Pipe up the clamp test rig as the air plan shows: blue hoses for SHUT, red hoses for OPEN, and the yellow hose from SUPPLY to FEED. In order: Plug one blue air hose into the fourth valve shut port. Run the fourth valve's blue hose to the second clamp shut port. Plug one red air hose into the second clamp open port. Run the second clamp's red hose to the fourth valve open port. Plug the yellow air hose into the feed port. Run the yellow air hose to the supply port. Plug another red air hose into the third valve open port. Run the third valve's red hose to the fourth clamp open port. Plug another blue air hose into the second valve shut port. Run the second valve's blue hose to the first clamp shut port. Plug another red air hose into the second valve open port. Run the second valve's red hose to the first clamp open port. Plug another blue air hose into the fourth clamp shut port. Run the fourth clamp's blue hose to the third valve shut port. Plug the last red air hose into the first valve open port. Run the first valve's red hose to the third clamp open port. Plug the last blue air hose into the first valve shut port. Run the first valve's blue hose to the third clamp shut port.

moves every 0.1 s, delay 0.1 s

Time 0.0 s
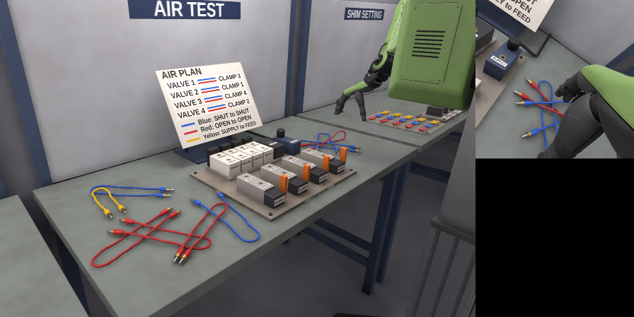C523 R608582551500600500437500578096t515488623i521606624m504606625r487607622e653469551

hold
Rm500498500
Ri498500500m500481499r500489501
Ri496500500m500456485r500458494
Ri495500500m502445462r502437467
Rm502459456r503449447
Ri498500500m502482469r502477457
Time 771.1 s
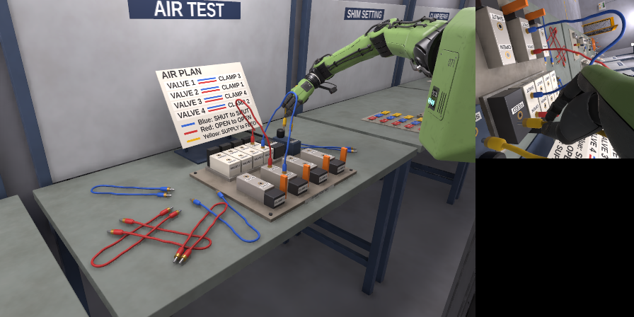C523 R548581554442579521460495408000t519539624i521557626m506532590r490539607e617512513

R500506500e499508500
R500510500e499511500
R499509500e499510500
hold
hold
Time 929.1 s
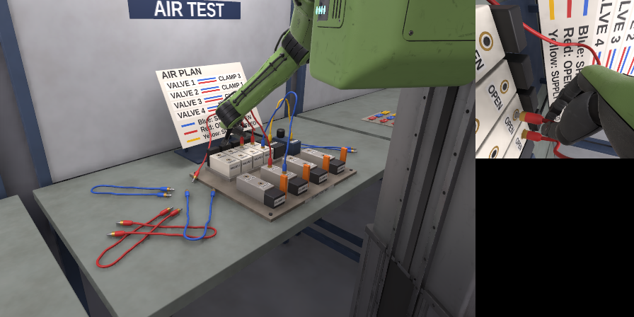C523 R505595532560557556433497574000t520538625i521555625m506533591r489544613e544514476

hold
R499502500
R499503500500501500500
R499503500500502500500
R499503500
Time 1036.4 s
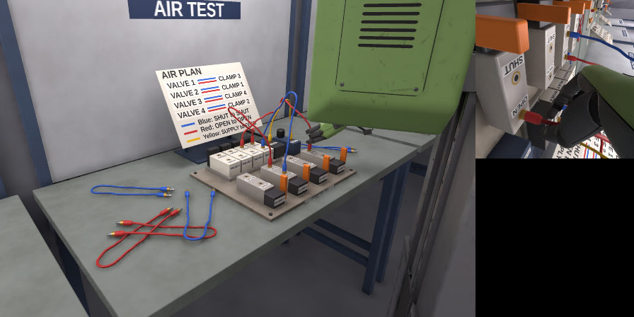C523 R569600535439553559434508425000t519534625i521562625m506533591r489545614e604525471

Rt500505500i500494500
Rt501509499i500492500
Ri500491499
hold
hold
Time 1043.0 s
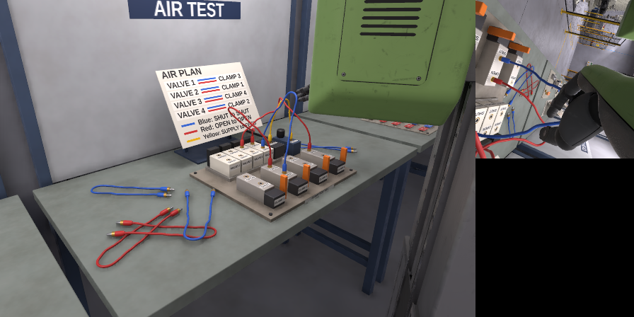C523 R555558526410544507496507400001t519532625i521564626m506533591r488581622e593501484

R500479499e500479500
R500475499e499477501
R499473499e499476501
R499475499e499477501
R500481499e500478500
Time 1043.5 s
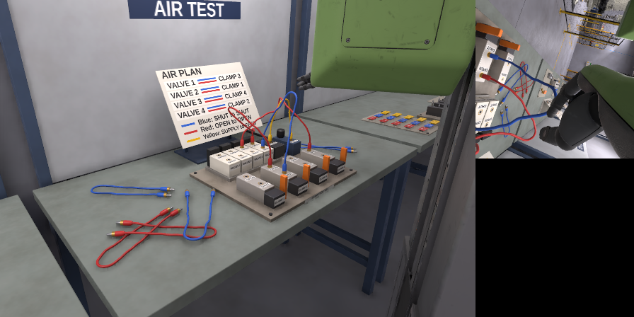C523 R555547526410543506496507400001t519532625i521564626m506533591r488581622e592490484

R500489499
hold
hold
hold
hold
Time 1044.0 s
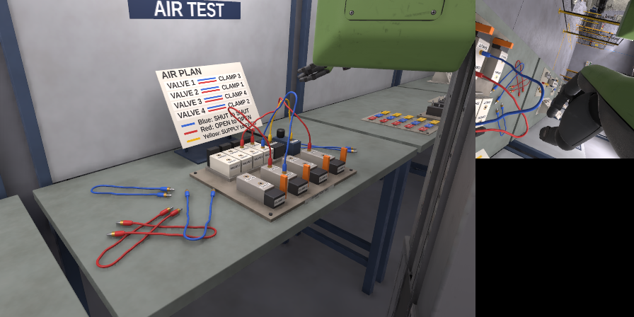C523 R555542526410544506496507400001t519532625i521564626m506533591r488581622e593485484

hold
B500500503
B500500513
B500500528
R498500500 B500500542
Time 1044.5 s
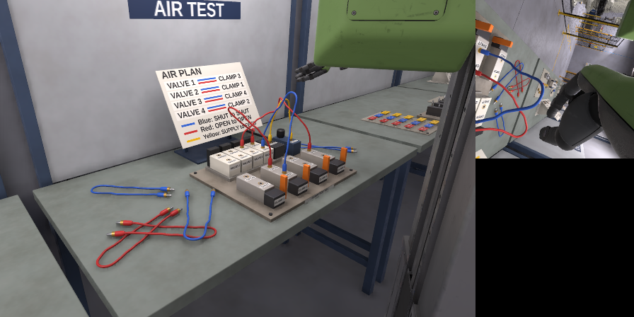C523 R551542526410543504499507400001t519532625i521564626m506533591r488581622e591485485

B500500553
R497499499 B500500562
R498499498 B500500569
B500500572
B500500573
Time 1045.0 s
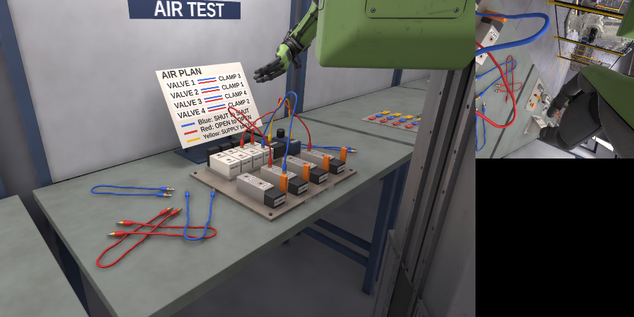C523 R513542519411543484521508403001t519532625i521564626m506533591r488581622e565484488

B500500570
B500500564
B500500555
B500500545
B500500532
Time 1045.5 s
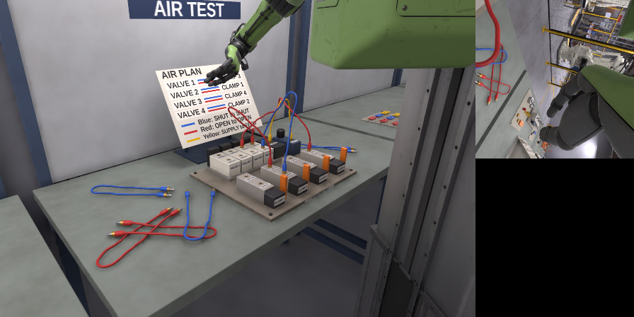C523 R477542503418544464544507410001t519532625i521564626m506533591r488581622e533484485

R502500501 B500500518
hold
R502500501
hold
hold
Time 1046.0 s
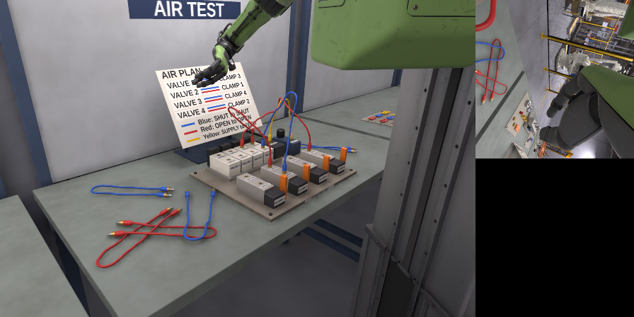C523 R471542499419544460548508412001t519532625i521564626m506533591r488581622e525484483

hold
Rr500507500
Rr500517499
Rr500517499
Rr499517498
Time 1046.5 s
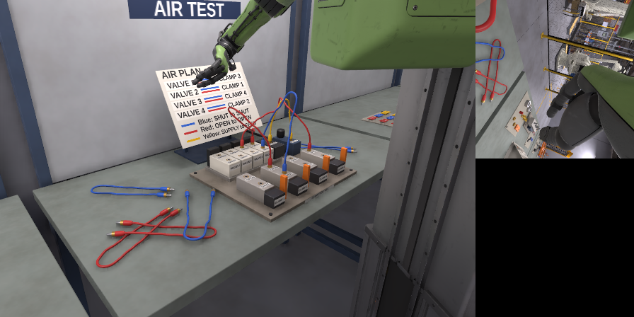C523 R471542499419544460548508412001t519532625i521564626m506533591r488592622e525484483

Rr498517496
Rr498516495
Rr498516494
Rr498516493
Rr498515492
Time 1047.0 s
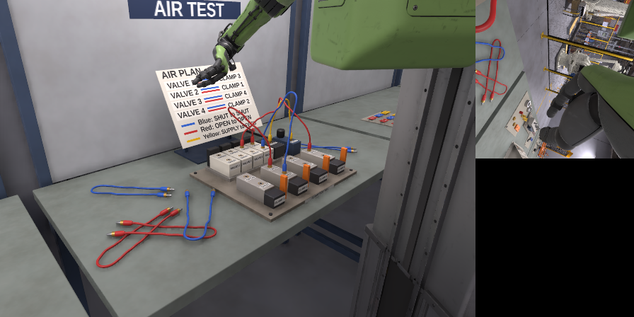C523 R471542499419544460548508412001t519532625i521564626m506533591r485618615e525484483

Rr499514491
Rr499511492
Rr499508495
Rr499505497
Rr500504497
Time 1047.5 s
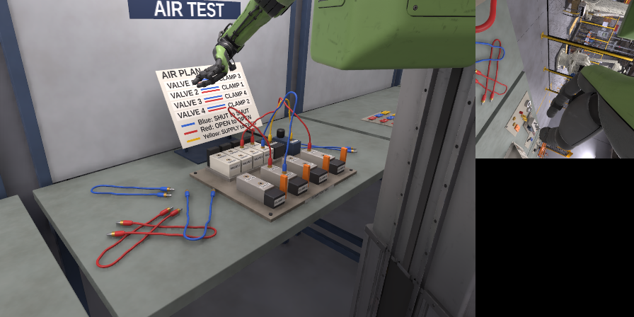C523 R471542499419544460548508412001t519532625i521564626m506533591r483638603e525484483

Rr500505496
hold
Rr500504497
Rr500502498
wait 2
R498502500501500501500
R497504501503500501500
